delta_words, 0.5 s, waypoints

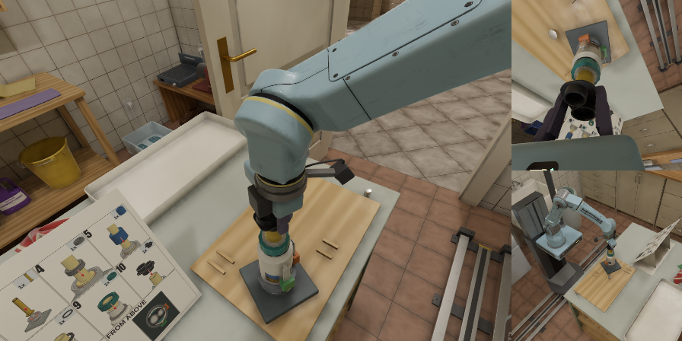R 8 349 250, -2 100 -1, 46 0 -89, 41. Camera 603, -6 68 73, 100 9 0

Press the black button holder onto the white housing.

R left 3 down 4 away 1 tipaway 0 close 10
